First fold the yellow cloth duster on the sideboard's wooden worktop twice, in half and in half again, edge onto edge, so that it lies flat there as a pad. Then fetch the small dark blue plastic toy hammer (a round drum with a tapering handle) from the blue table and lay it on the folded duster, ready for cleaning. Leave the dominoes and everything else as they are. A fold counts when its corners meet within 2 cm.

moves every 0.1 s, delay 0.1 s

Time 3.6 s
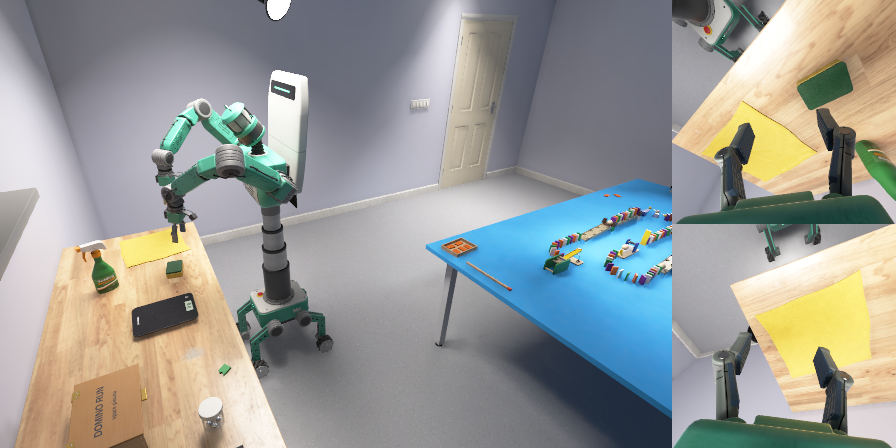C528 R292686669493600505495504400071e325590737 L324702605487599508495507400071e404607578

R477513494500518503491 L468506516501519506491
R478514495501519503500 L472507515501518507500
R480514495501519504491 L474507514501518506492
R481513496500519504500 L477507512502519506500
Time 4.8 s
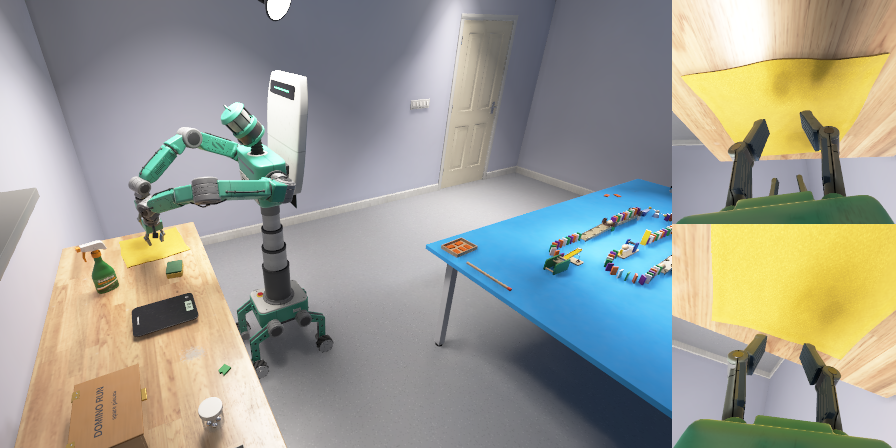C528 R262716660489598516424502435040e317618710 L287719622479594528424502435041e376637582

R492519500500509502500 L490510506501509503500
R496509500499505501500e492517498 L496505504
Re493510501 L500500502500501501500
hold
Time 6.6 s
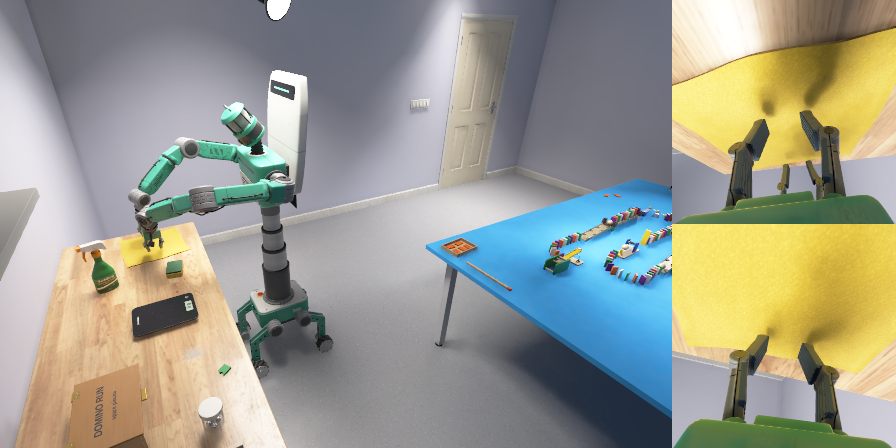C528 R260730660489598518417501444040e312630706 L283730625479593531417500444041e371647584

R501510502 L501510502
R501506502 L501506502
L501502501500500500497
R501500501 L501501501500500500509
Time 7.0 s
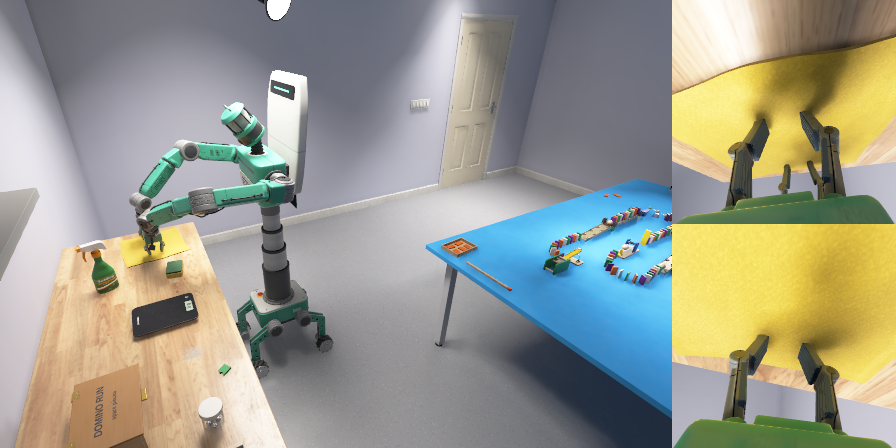C528 R260734660488598518417500444040e312633705 L283734625479593531417500444041e370650585

hold
hold
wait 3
R501502501 L501502501
R501503501
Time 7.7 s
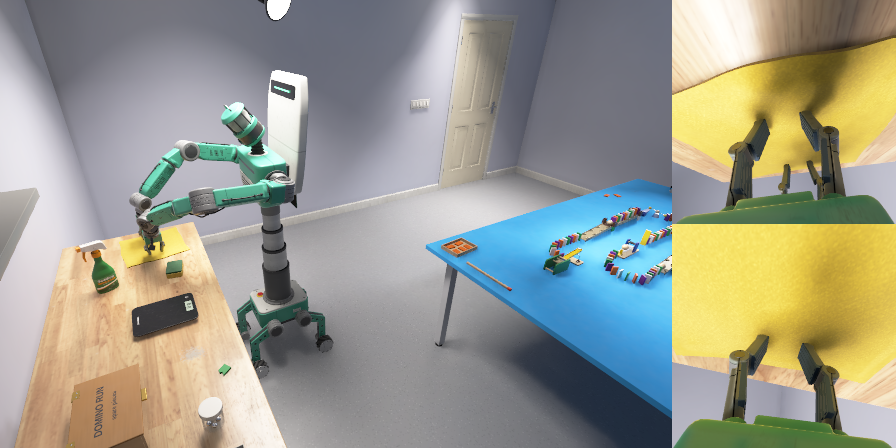C528 R260734660488598518417500444040e312633705 L283734625479593531417500444040e370650585

R501503501
R501503501500500500500 L501503501
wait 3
R501503501500500500495 L501503501500500500494
hold
R502503501500500500490 L502502500500500500490
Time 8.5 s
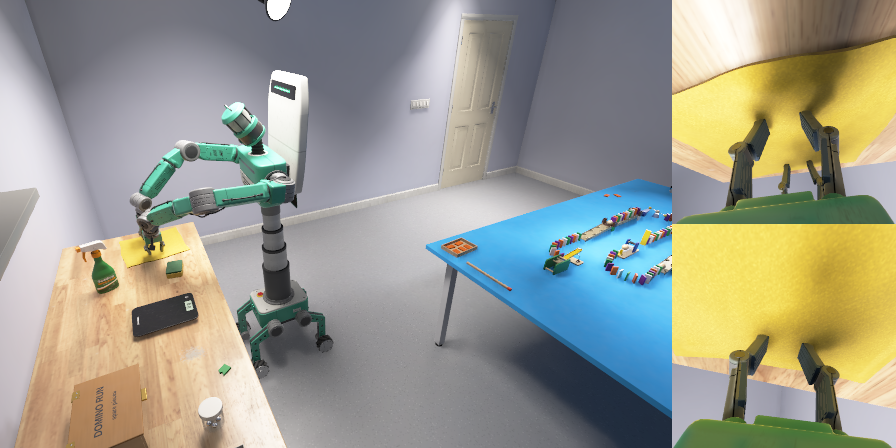C528 R260734660488598518417500444040e312634705 L283734625479593531417499444040e370650585

R502503500
R502503500500500499494 L502503499500500499493
R502503500
R502503500500500500495 L502503499500500500496
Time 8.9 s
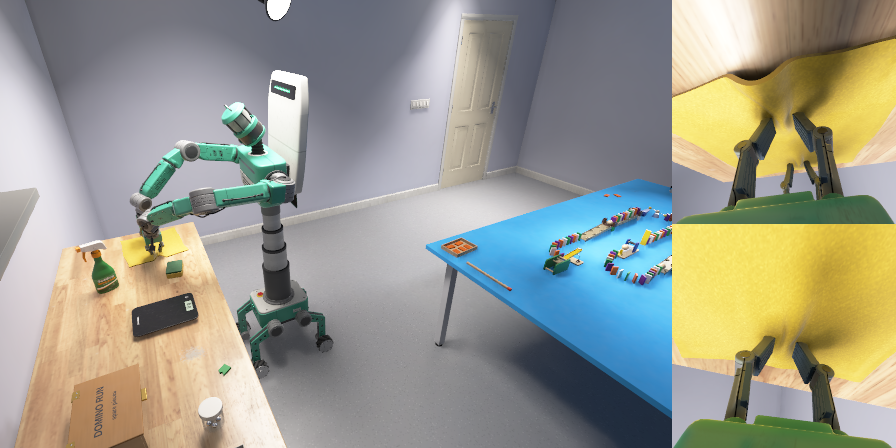C528 R260734660488598517417500444026e312634705 L284734625479593531417500444025e370650585

R503503499e496507501
R503503499500500500496e495508501 L503502499500500500495
Re495508501 L503503499
R502503500500500499495 L502502499499500499495
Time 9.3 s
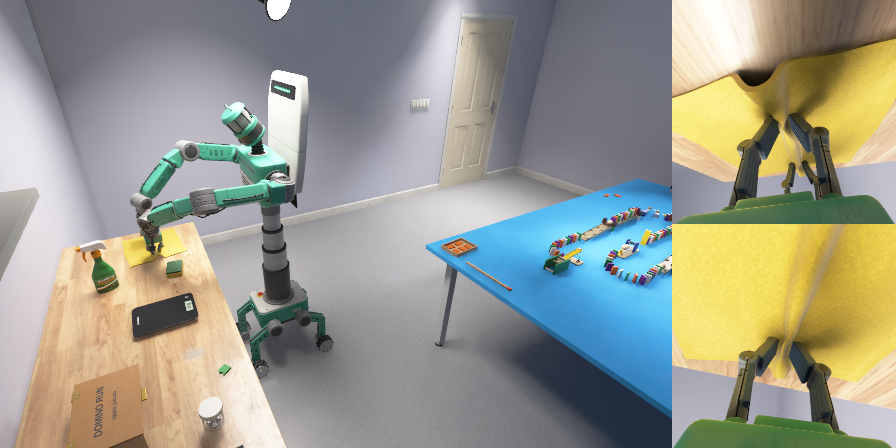C528 R260734659488598517417499444017e311634706 L284734624478592531417500444016e370650584

L502502499
R502502500 L502502499
hold
R502503500500500500494 L502502499500500500494
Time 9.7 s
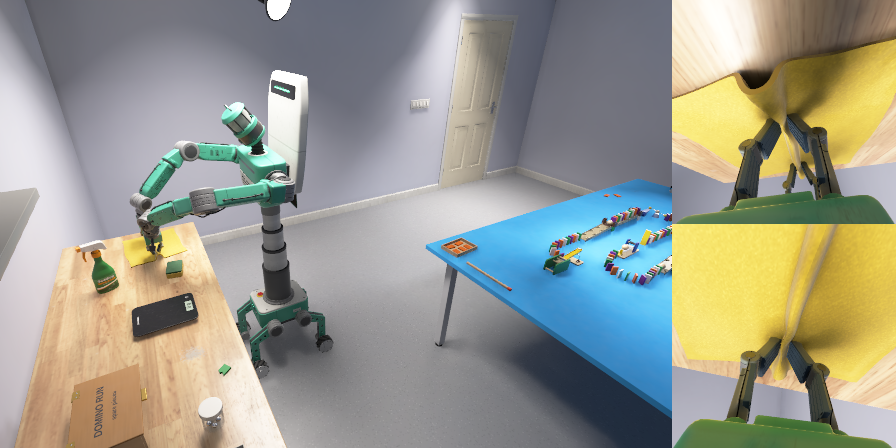C528 R261734659488598517417500444012e311634706 L284734624479593531417500444011e371650584

R502503501500500500494 L502502500500500500494
R501502501
hold
hold
L501502500500500499490
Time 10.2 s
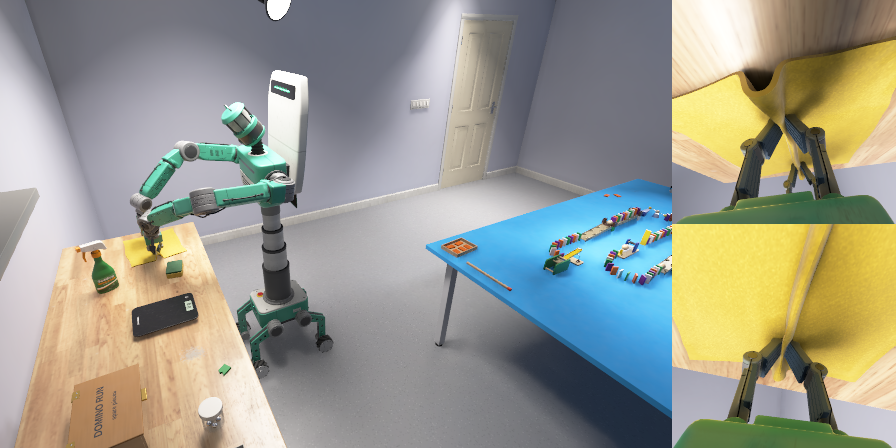C528 R261734658488598517417500444006e311634706 L284734624479593531417499444005e371650584

hold
hold
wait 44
Re494508503
Re487510509
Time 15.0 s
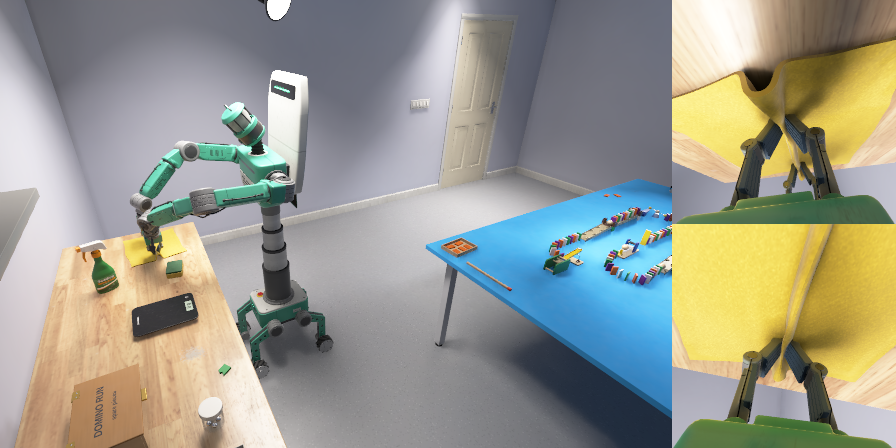C528 R261734658488598517417500444006e311634706 L284734624479593531417500444005e371650584

Re481512515
Re479514517
Re479517518
Re481519516
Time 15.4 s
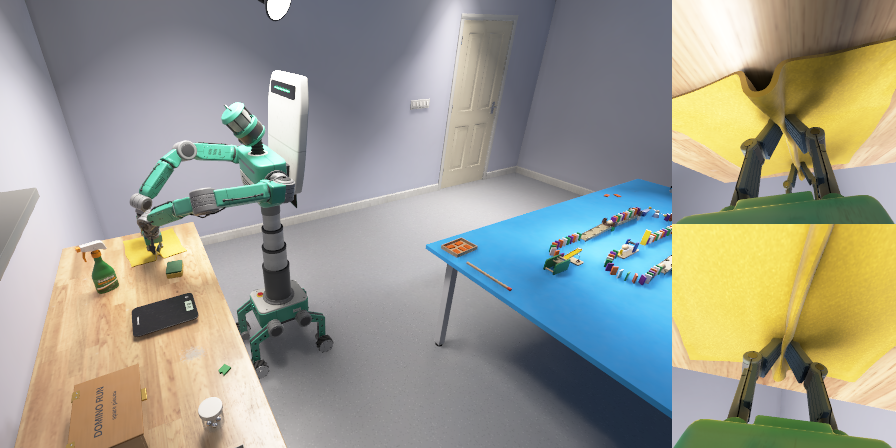C528 R261734658488598517417500444006e305636711 L284734624479593531417500444005e371650584

Re482520518
Re483522516 L501502500500500500500
Re483526516
Re485527516
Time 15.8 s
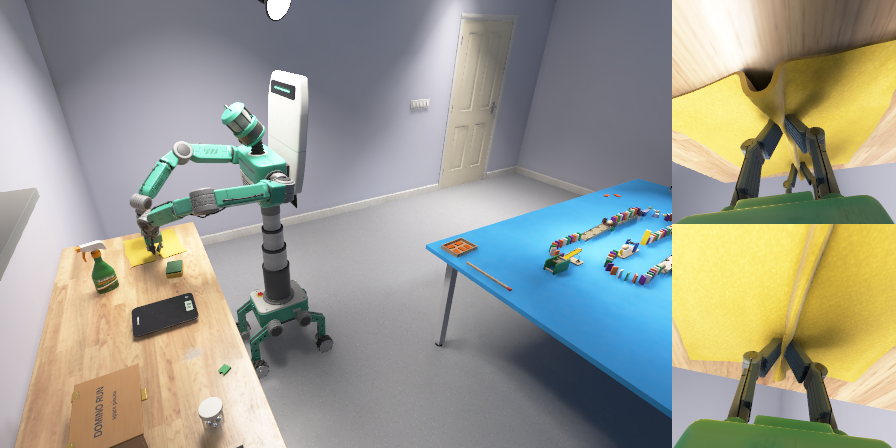C528 R261734658488598517417500444006e298642718 L284734624479593531417500444005e371650584

Re487528514
Re489530511
Re491531511
Re492534509
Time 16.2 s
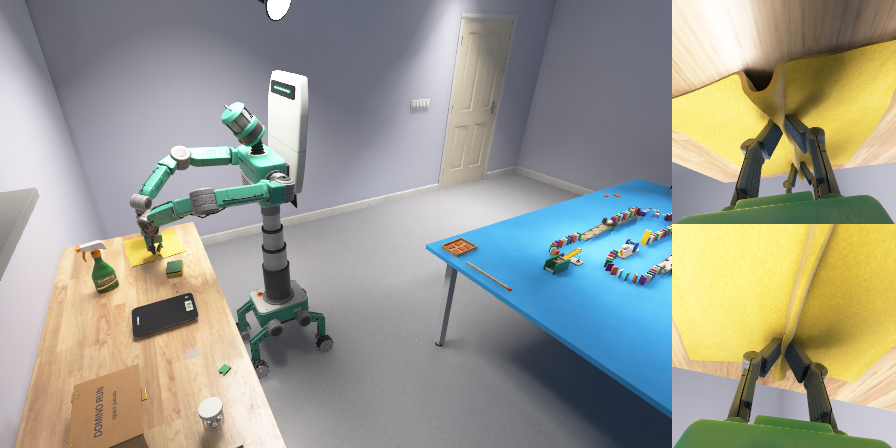C528 R261734658488598517417500444006e292651725 L284734624479593531417500444005e371650584

Re494533508
Re497534505
Re499534505
Re501533503 Le498506501
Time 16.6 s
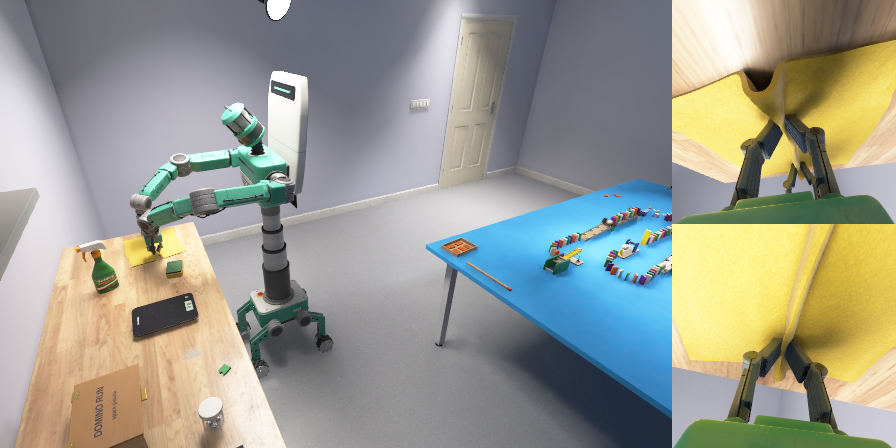C528 R261734658488598517417500444006e289662729 L284734624479593531417500444005e371650584

R500494500501499500500 L502494500500499500500
R499481498501498501500 L502481499500498500500
R498466495500497501500e502487494 L502466497500497500500
R499456494500497500500 L503456497500497500500
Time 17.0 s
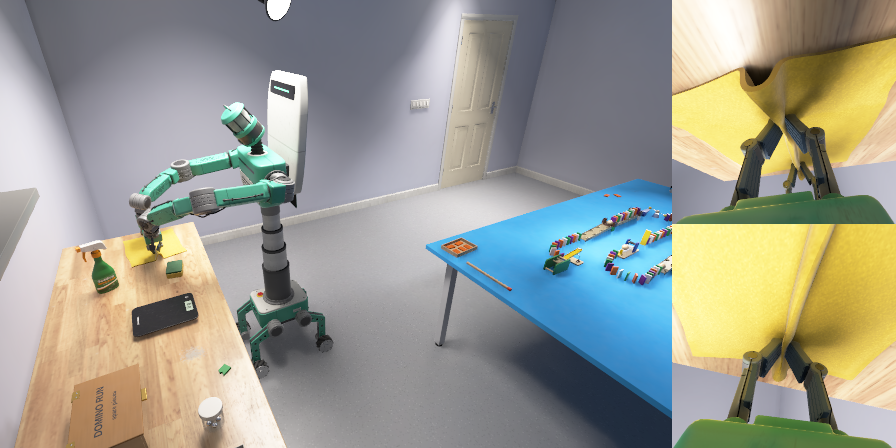C528 R260732658488598518418500443006e289668730 L284732623478593531418500443005e372648583

R499453493500497500500 L503453496500496500500e508480497
R497453491500496501500 L503454495500496499500e508482498
R495458487499493502500 L502459492498494501500e509479499
R493463480496490503500 L502463490496490503500e510475500
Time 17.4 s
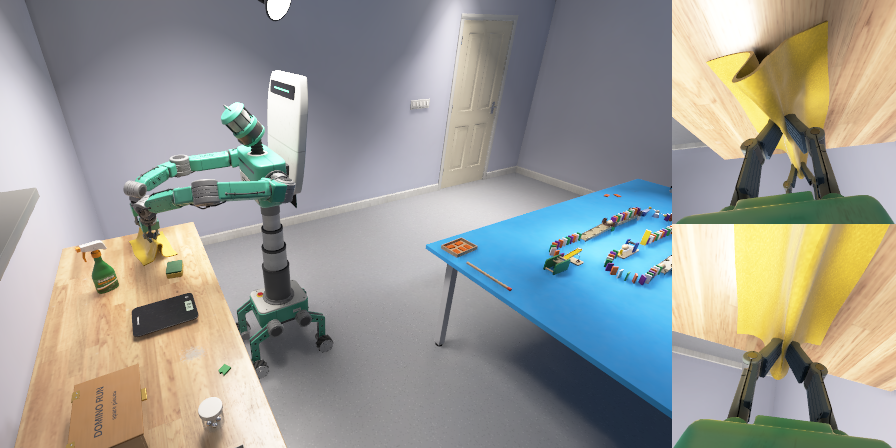C528 R259714654487598517421500439006e290660728 L285714621477593530421500439005e376638581

R491469474494487505500 L504469487494487505500
R489474468493485507500 L504474485493485507500
R490480470492484508500 L505480487492484508500
R493486475491483508500 L506487491492483507500
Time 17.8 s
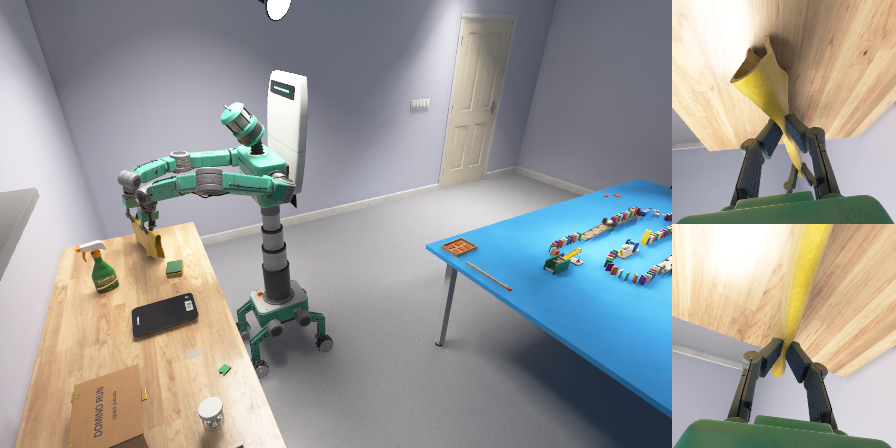C528 R255701644479598507432491427006e294653721 L286701616467593518432490427005e382626581

R499498491490487509500 L509497502490487508500
R507511508488494510500e478510540 L514509515488494508500
R514522523487498509500e473519552 L518519525487498508500
R518526530487500507500 L520524530488500508500e484474551
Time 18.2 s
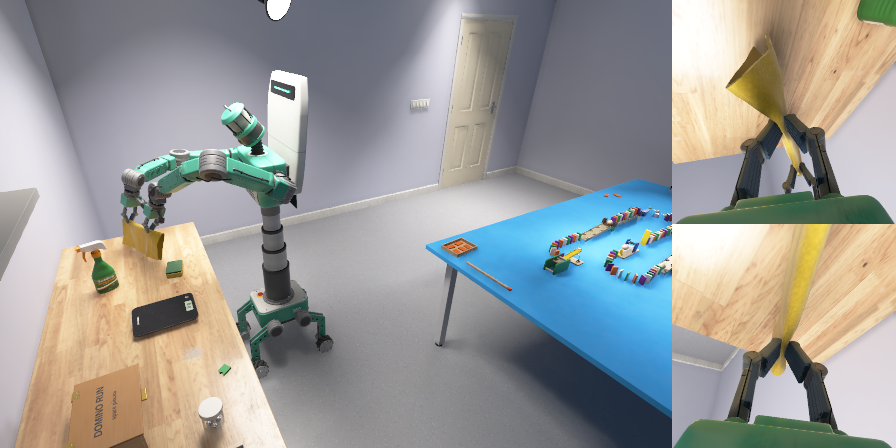C528 R255700638467594491447474419006e291652727 L290700615455589500447473420005e384611590

R519527532488500506500 L520526531488500507500e481484550
R520529531489500506490 L521529530489499506500e479501536
R520529529490500506500 L520529528490499507500
R520530528491500506500 L519530528491500507500
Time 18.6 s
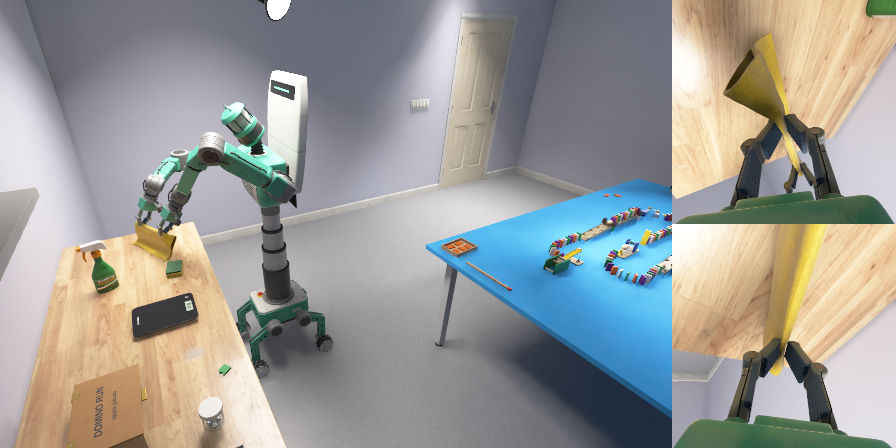C528 R262712650458587475451455425006e283660749 L297711627447583485451455426005e378604609

R519530528492500506500e497528536 L519529527491500507500
R519529527491500506500e499529536 L519529528491500506500
R518526525492500505500e501526530 L518525525492500506500
R515520520493500504500 L515520521494500505500
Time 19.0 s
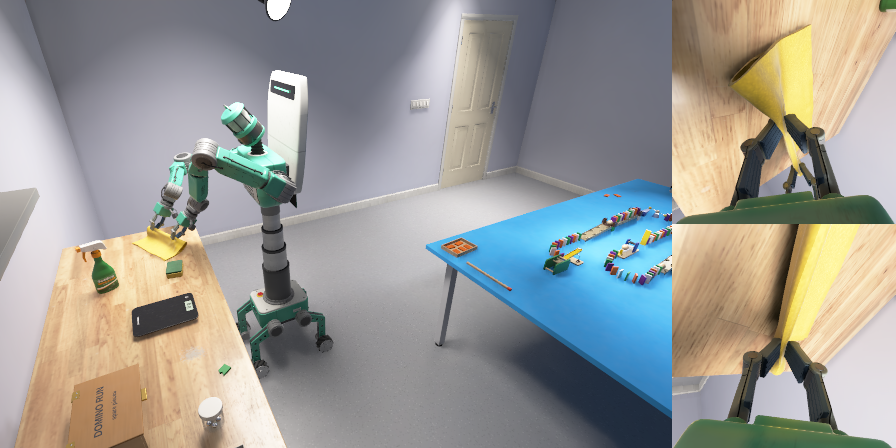C528 R269724661451580464456442432005e281670764 L305724638440576475455442432005e368612615

R510512512496500503500 L510512513496500503500
R505505505 L505505505
hold
hold
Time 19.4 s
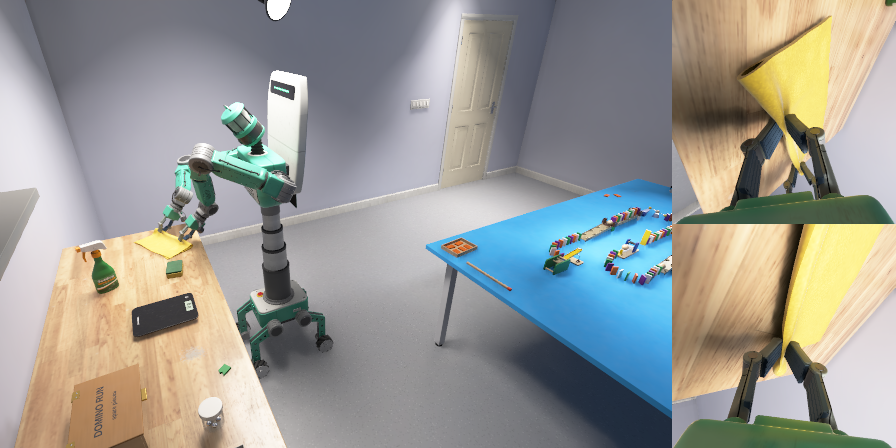C528 R273730668448575459458436436005e282675770 L308730645436571471458436436005e363618622

hold
hold
hold
R501498499 L502499498
R501498498
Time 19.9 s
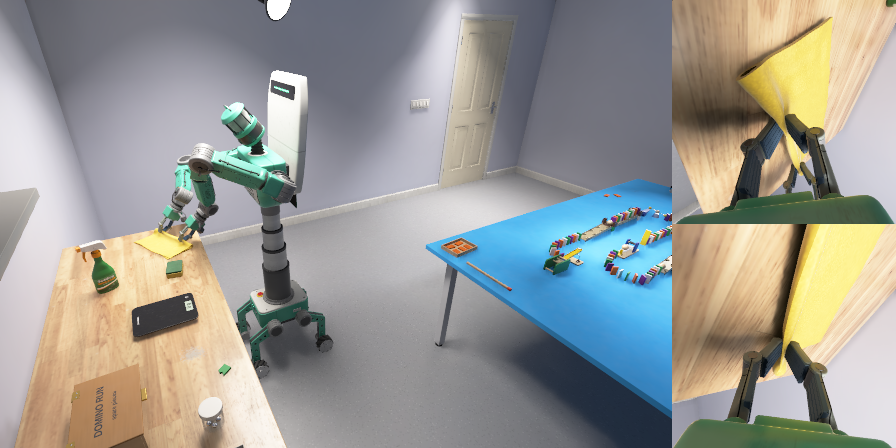C528 R273731667448575459458436435005e282675770 L308730645436571471458436436005e363618622

L502499498
hold
R501498500499500501500
hold
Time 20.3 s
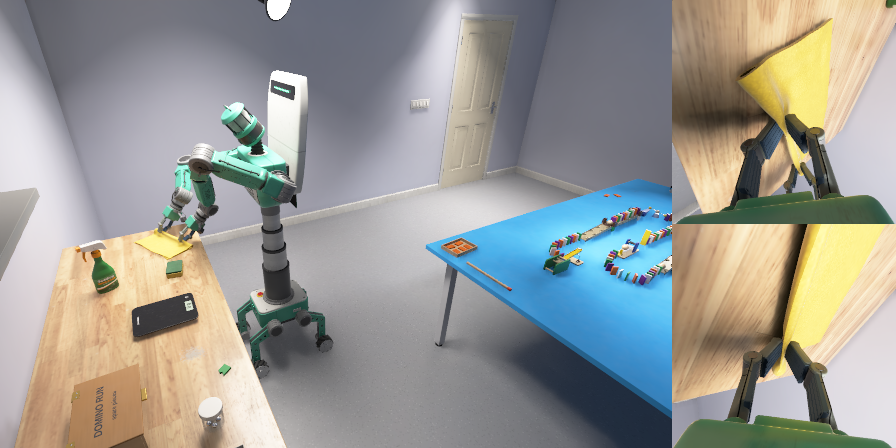C528 R273730667448575459458436435005e282675770 L309730644436571471458436436005e363618621

hold
hold
R502499500500500500521 L501499500499500501521
hold
L502498499500500500500
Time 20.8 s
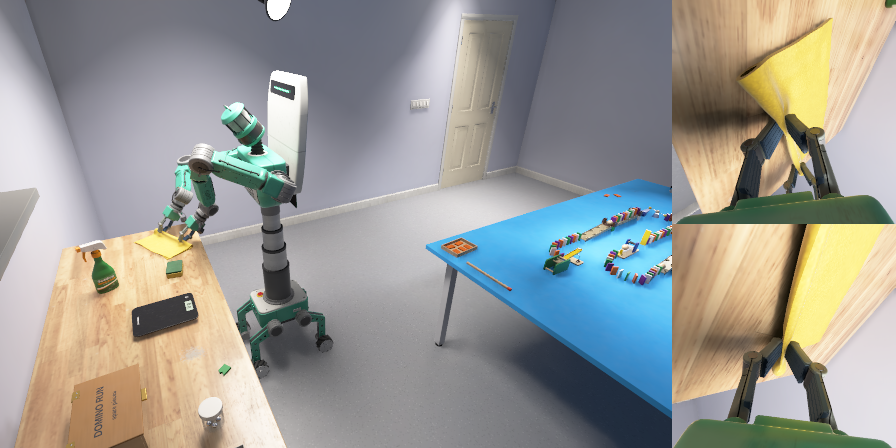C528 R273730667448575459458436436005e282675770 L309731644436571470458435436005e363619621

L502498499
hold
hold
hold
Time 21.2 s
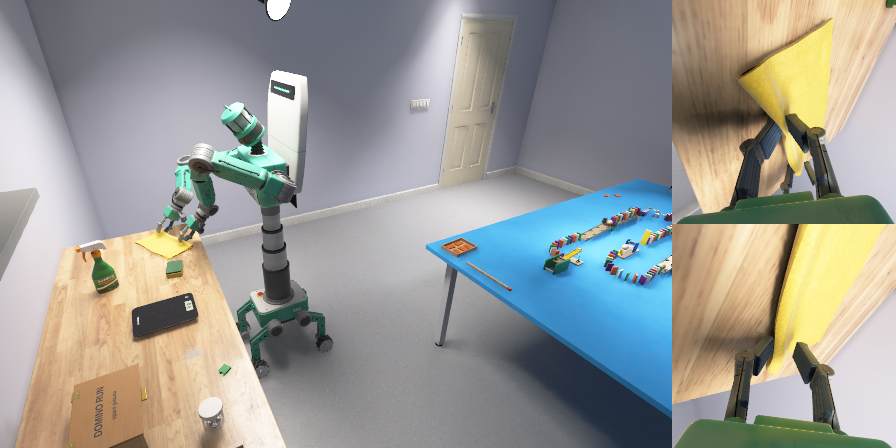C528 R273731667448575459458436436027e282675770 L309730644436571471458436436014e363618621

hold
R502494500501499500504 L502495500500500500504
R506484504502497501500 L506485501499503499500
R509474507503494502509 L509475501499506497506
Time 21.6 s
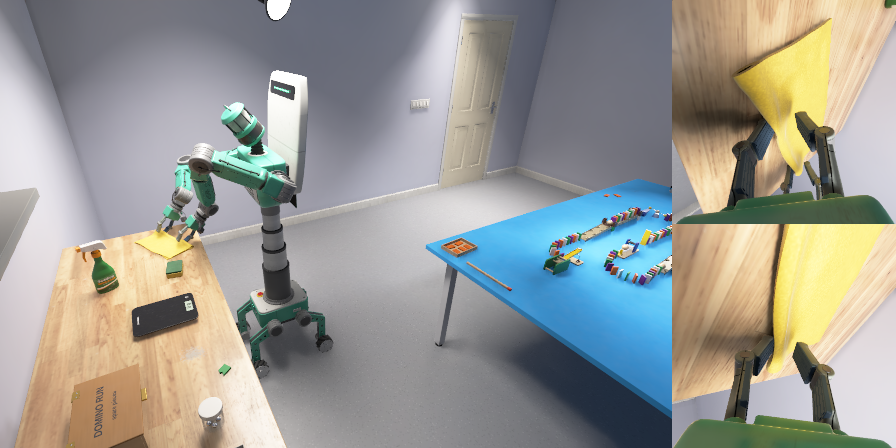C528 R273729667449575459459436435027e282675770 L309730644436571471457436436030e363618621

R510469507505490503500 L507470496498509494500
R508472505506487503513 L502472491498512492504
R505480502508485504500 L497480489497515491500
R502488501509483504504 L495488489497516490503
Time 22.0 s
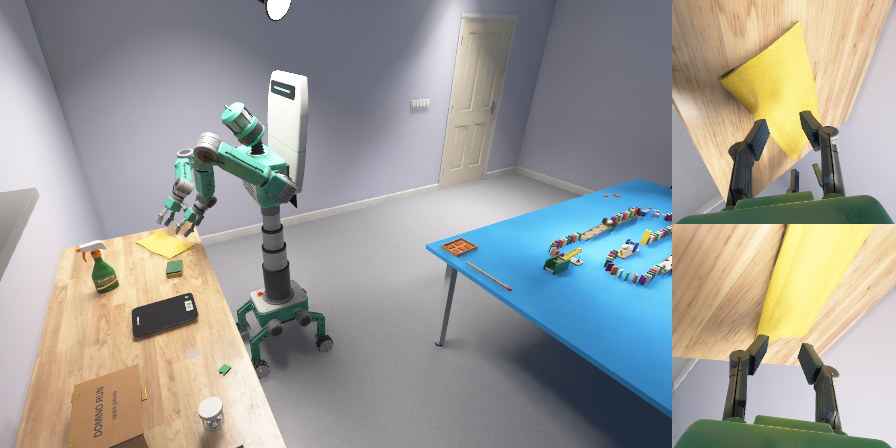C528 R277719670452576456472439426040e281666774 L310719642439576478443438445040e371607620

R500490500509482505500e500490505 L492492488497516490500
R499491500508483505504 L491492486498516490504
R500492500508483504500 L490492484497517490500
R500492499508484504504 L490492483497516490504e503488534
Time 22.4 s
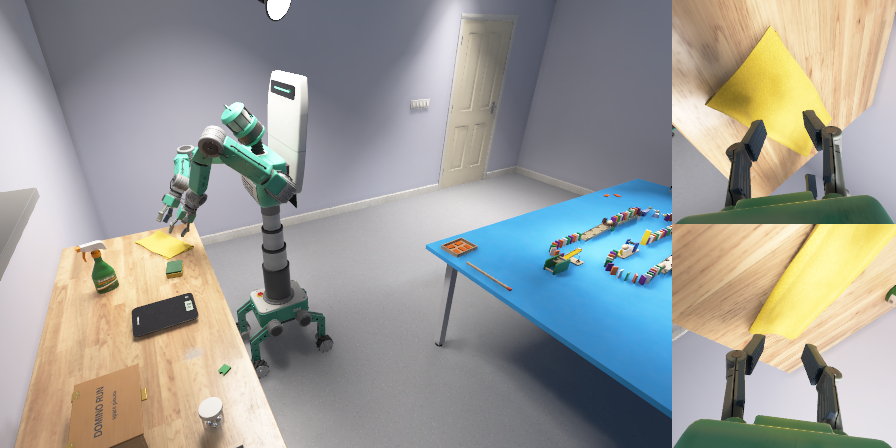C528 R276716670457578455496448415048e281661776 L307716637447584488424446463047e376600621

R500494499507486504500 L491493486498513492500e500495526
R501495498506489503500 L491493491499510495500e498502502
R501497498505491502500 L492496493498509496500
R502496496505490503504 L493497492498510494504
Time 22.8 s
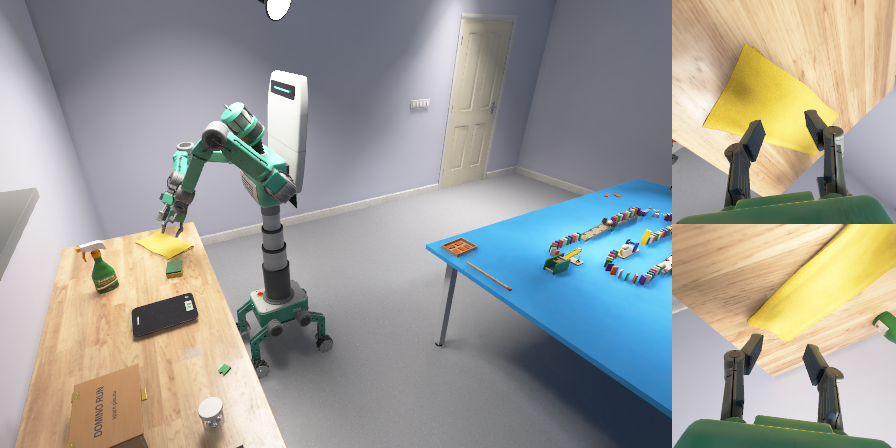C528 R276714670462581455514457411052e281657776 L302713632454588494414453478051e377596629

R503497495507486504500 L491498489498513492500
R504497493508484504500 L488498489497516491500
R505498492508483504500 L486499492497517490500
R506500491508483504500 L484500496497517490500
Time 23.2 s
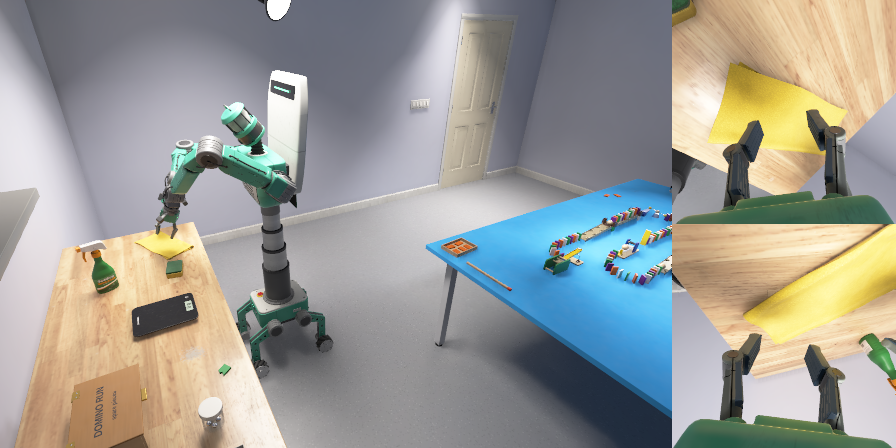C528 R277713668467583456534466412056e281653775 L297713628463593499407463497055e378606605

R507501490509483505500e500495483 L481502499497517490500
R509503488509482505500e500497480 L480504502497517490503
R510505486509482505500e500499479 L480506506497517490503
R512506485508483504500 L479507508497517491503
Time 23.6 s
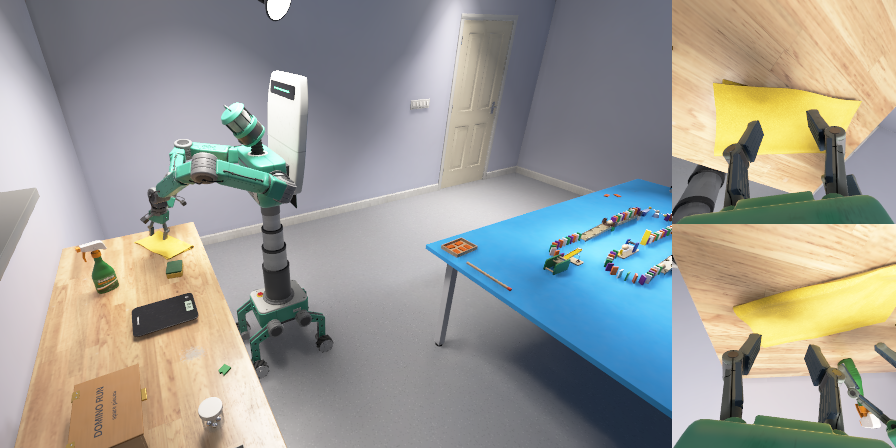C528 R279715663472586458557480420056e281650769 L289715628478598502405478520055e372620598

R513508484508483504500 L479508510497516491500
R513508483508483505500 L480508510497516491500
R513508483508484505500 L481508509497516491500
R512506485507486504500 L483507508497514493500
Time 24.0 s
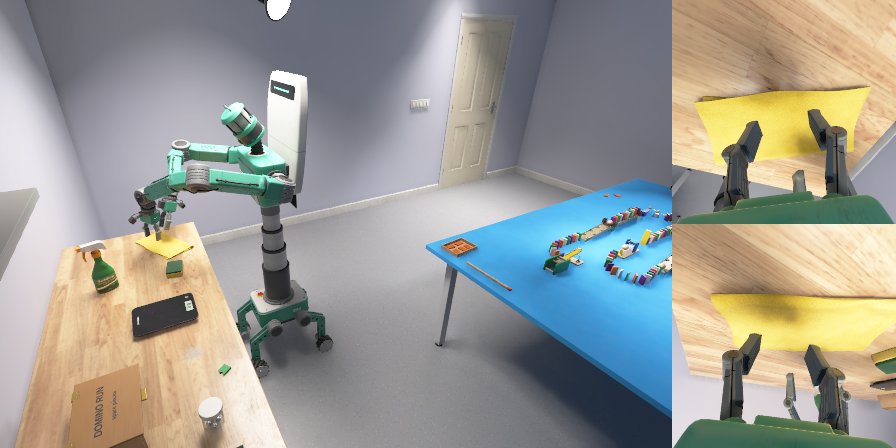C528 R284718656476589462575493435055e282649759 L280718632492600502410492543058e362633605

R510504489505489503500 L488505506498510495500
R506501493503493502500 L493502504498506497500
R504500497 L498500502499503499500
hold
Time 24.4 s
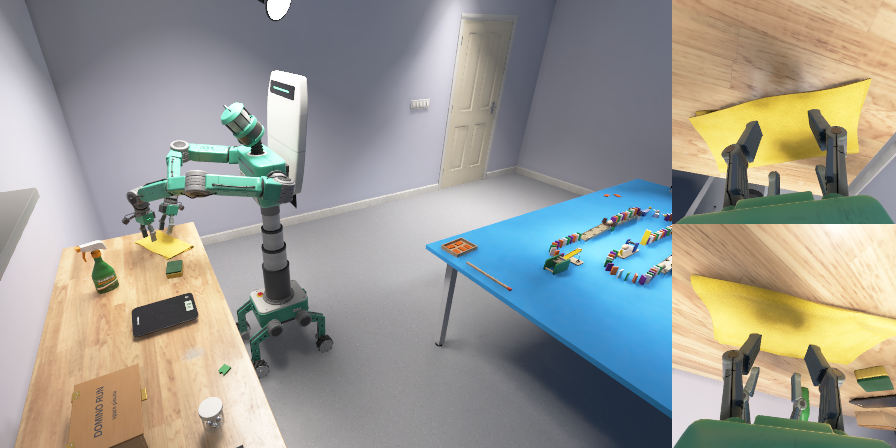C528 R287721652478591465584500445056e283648752 L275721634500600500416500554058e356643614

hold
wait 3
L503498499
hold
hold
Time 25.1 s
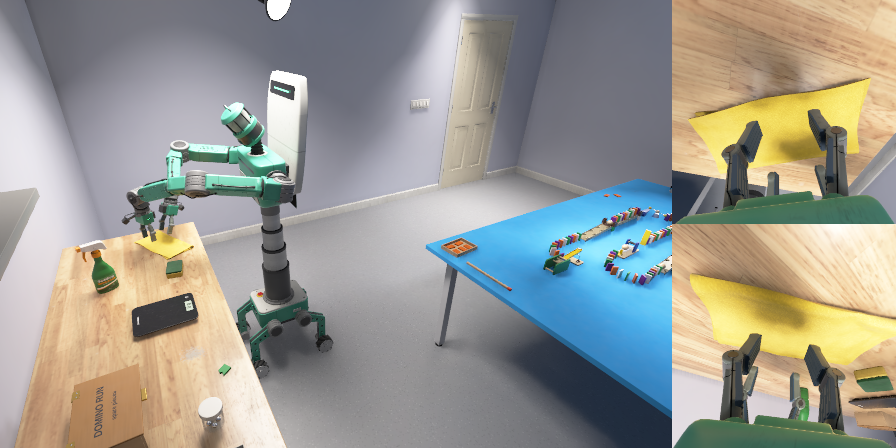C528 R287721652478591465584500445056e283648751 L275721634500600500416500554058e355643615

hold
R503505500501500500500e499509498 L504505501
R506512500 L506512501
R507518500 L507518501
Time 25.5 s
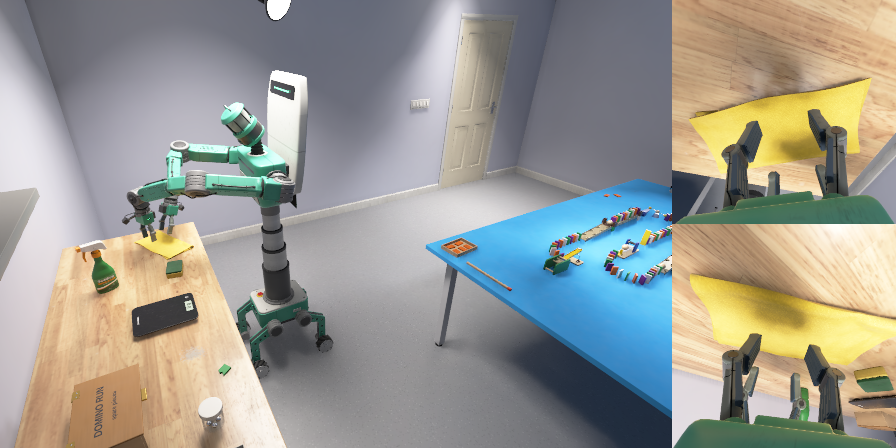C528 R287721653478591465584500445055e283649751 L275721634500600499416500554058e355643614

R506520500 L506520501501500499500
R505519501 L505519500
R503516500501499500500 L504517500500500500500
R502511500 L503511500
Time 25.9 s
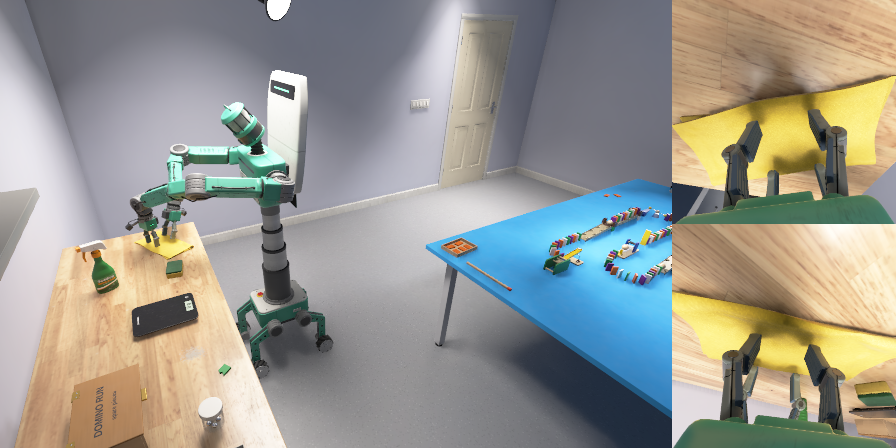C528 R289730653478591466584500445056e283653750 L277730635501600500416500554058e355647614

R502508500 L503508501
L502503500500500500497
R502501500
hold
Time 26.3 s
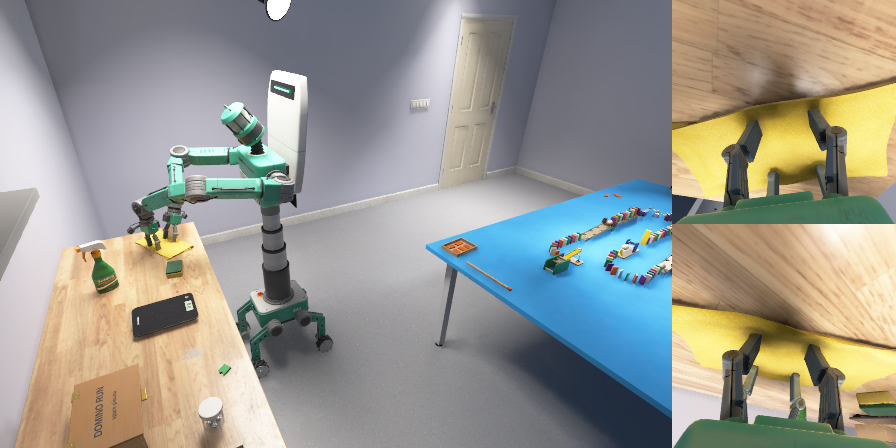C528 R289733653478592466584500446056e283655749 L277734635500600500416500554058e354649614

L501500499500500500496
hold
hold
R502502500 L502501499
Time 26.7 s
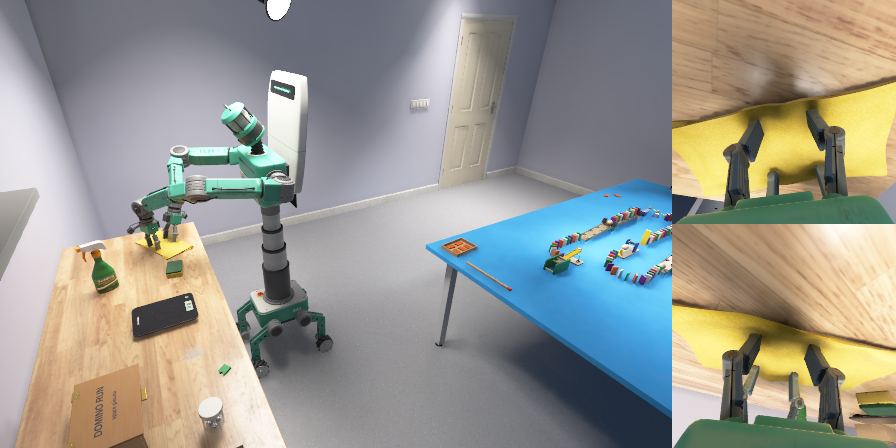C528 R289733653478591466584500446056e283655749 L277734635501600500416501555054e354649614

R502503500500500500493 L502502499500500501495
R501503500 L501502499
R499503500500501500490 L500502499500500500490
R498503501 L498502500500500499490
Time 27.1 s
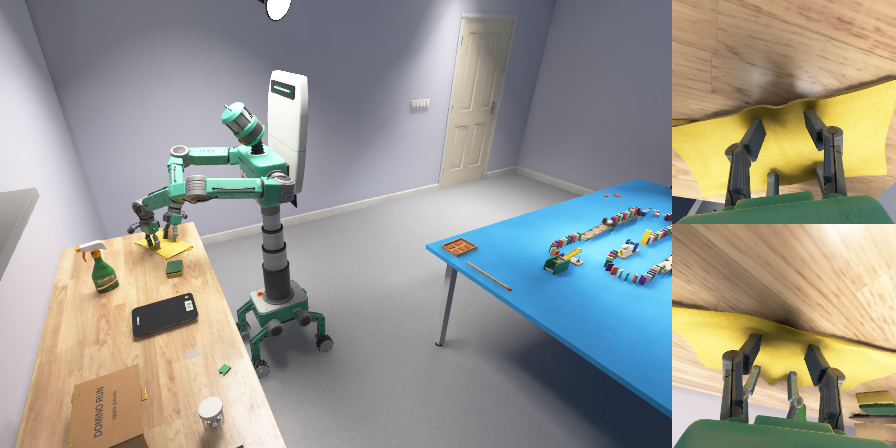C528 R289733653478591466584500446055e283655749 L277734635500600500416500555045e354649614

R496503501e499507503 L497502500500500500494
R495503502501500500490 L496502500
R495503502501500500490 L496502500500500500492
R495504502501500500490 L495502501
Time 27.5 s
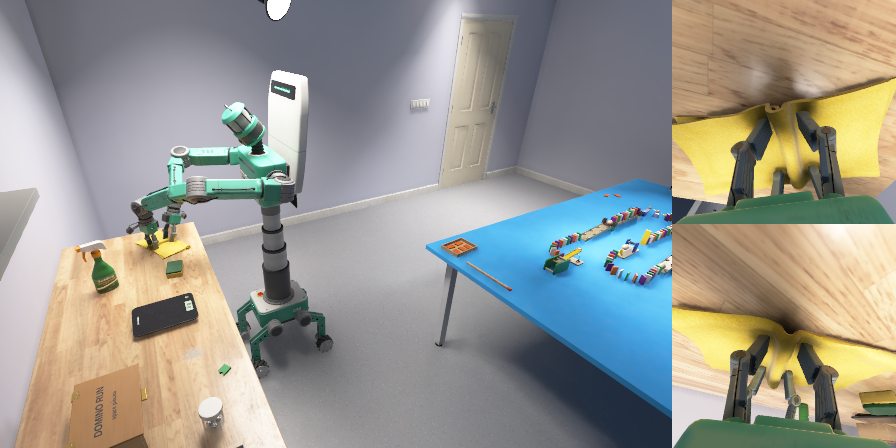C528 R287733653477591466584500445036e283656750 L275734635500600500416500555030e354651616

R495504502500500500490 L496502501500500500493
R495503502500500500490 L496502501
R494503502501500500490 L496501501500500500492
R494503502501500500493 L496501501
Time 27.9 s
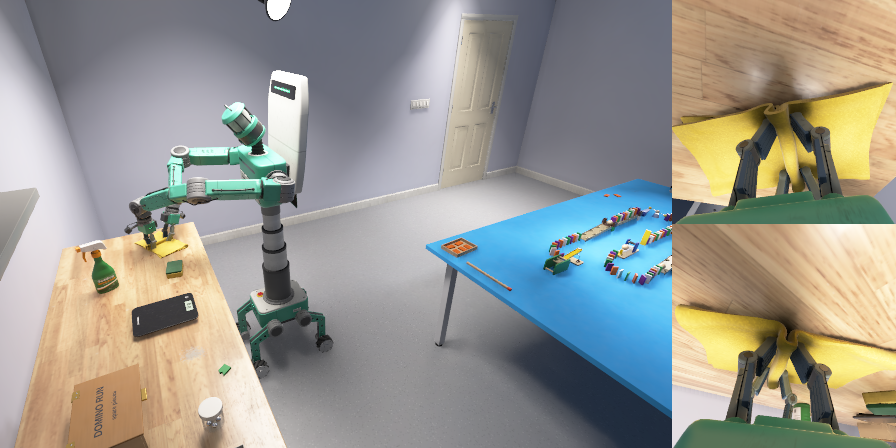C528 R285733654477591466584500446016e282656751 L273734636500600500416500555015e353653619

R495503503 L496502501
hold
L500501500
R499503501501500500494 L501501499500500500494
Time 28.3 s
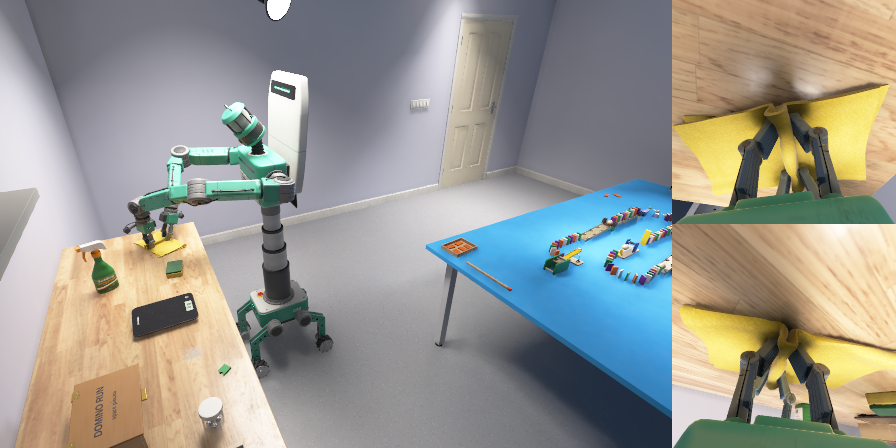C528 R284733654477591466584500446013e282656751 L272734636500600500416500554013e352656621

R499503501501500500494 L501501499500500500494
R500503501501500500495 L501501499500500500495
R501503501500501500495 L501501499500500500495
R501503501500501500495 L501501499500500500495
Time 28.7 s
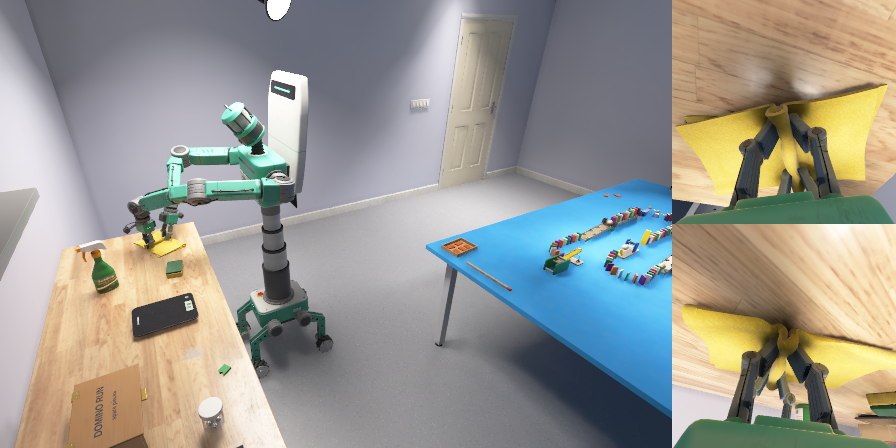C528 R283733654477591466584501446009e282656751 L272734637500600500416500555009e352656622

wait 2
R502503501501500499510 L502501499500500500510
R503503501501500499520 L504501498500500500519
R504503500 L505501497
R506503499501500500524 L507501497500500500527
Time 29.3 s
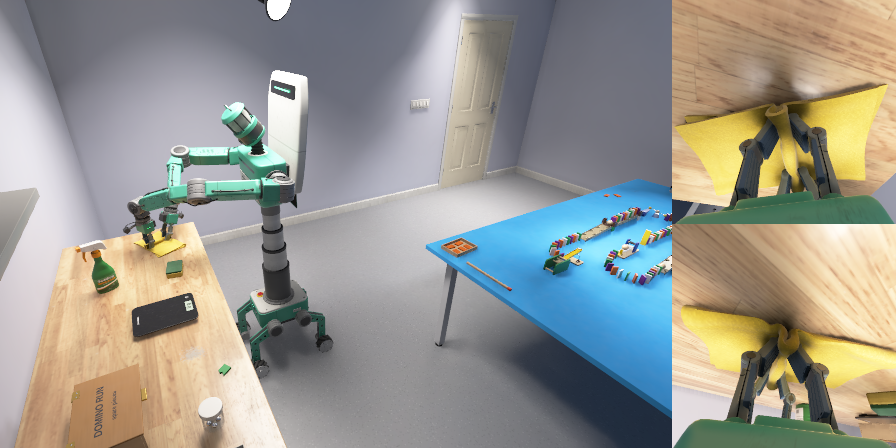C528 R283733654478591466584500446016e282656751 L272734637500600500416500555012e352655621

R507503498 L508502497
R508503497501500500510 L509502496500500500511
R509503497 L509502496
R508503497500500500510 L508501496500500500510e502504491
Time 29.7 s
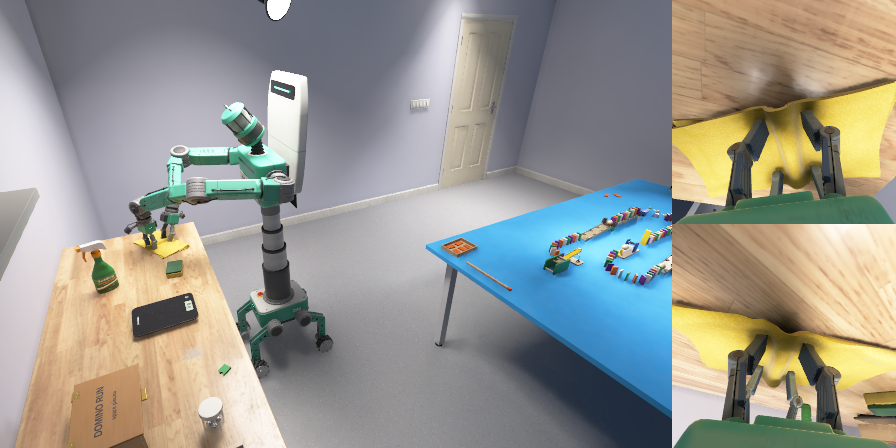C528 R285733653477591466584500446049e283655750 L274734636500600500416500555050e353653618

R508503497 L509502496e502504491
R508503498 L508502496e502500495
R507502498 L507501496e501501497
R505501498 L506500497e499503499
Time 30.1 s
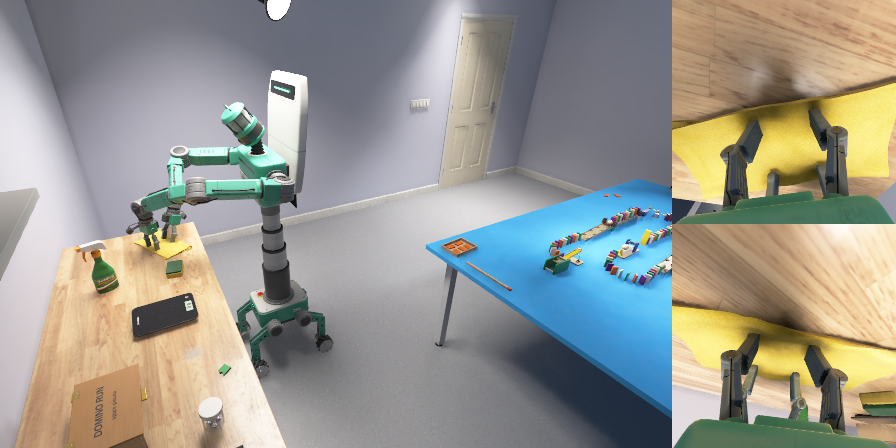C528 R288733652477591466584501446059e283655748 L276734635500600500416500554059e354651614

R501490499 L504494497
R497479501501500499490e499493506 L503487498
R486475505503500498500 L503483498
R475479509505500496482 L504482499
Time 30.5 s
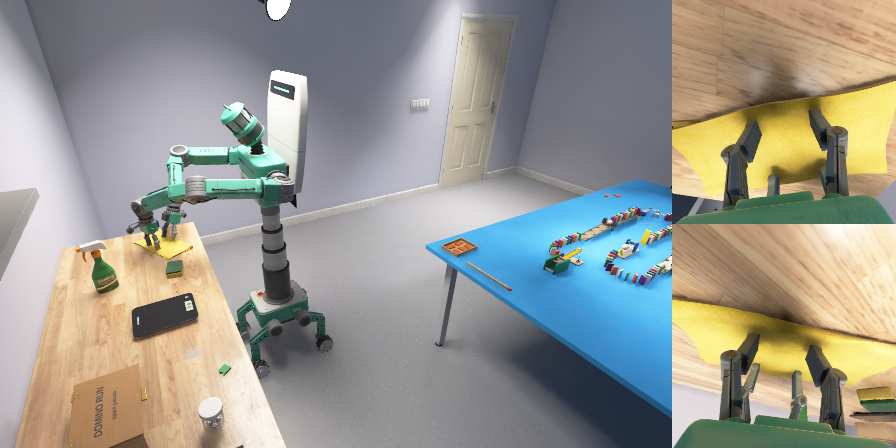C528 R288730652478591466584501446060e283654749 L277732634500600500416500555060e355649613

R468486510506500496500 L504486498
R465492510506500496487 L504488498
R464496505507500496500e501505495 L504489498
R465497498507500495495e502511485 L505488497500500500497
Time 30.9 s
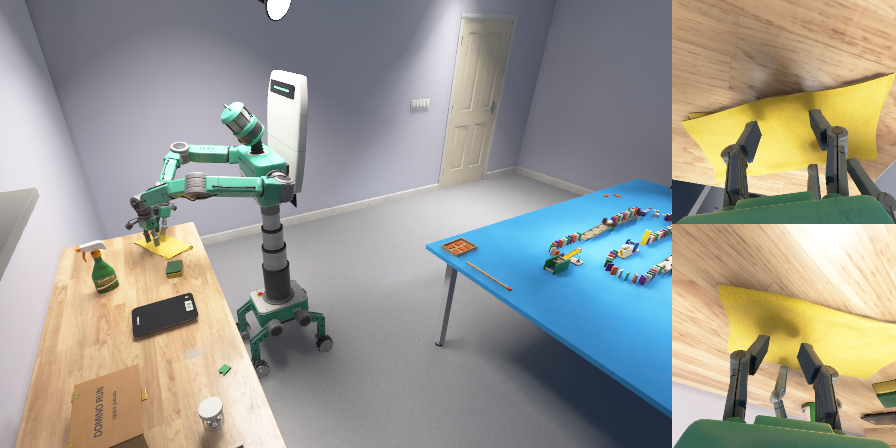C528 R275724656483595474584500446034e283650752 L278727633500600500416500554060e356644612

R469500487507500496500e505514470 L506488496
R472501479506500497497 L506487495
R478503478505500497500 L506490495
R484502482504501498500 L505492496
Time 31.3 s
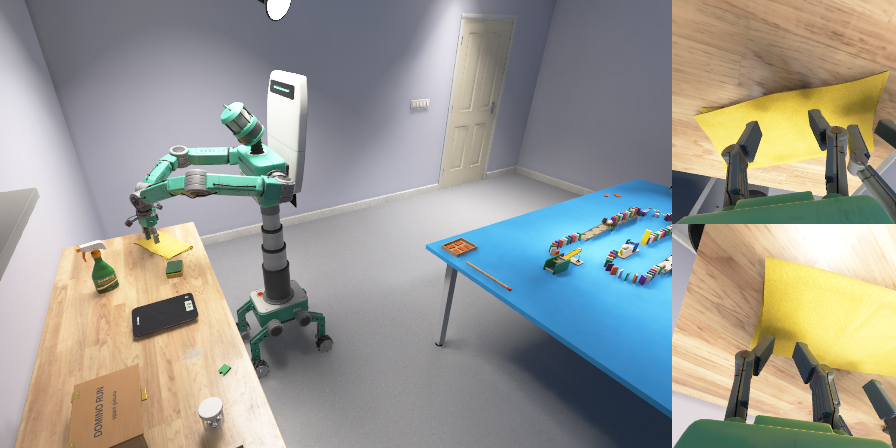C528 R261725652489598483584500446026e284654743 L279722632500600500416500554057e358641610

R492500489 L504494498
hold
hold
R501499501
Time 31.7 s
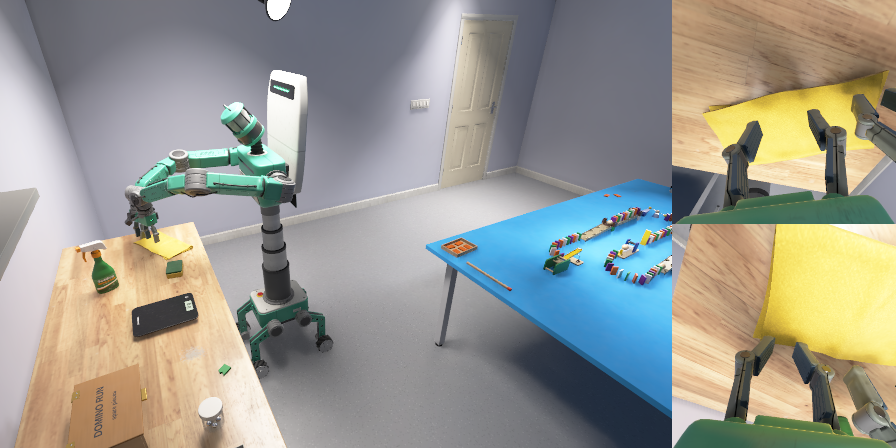C528 R257726647491599487584500445026e287656734 L280720631500600500416500555057e358639608

hold
hold
hold
R502499501
hold
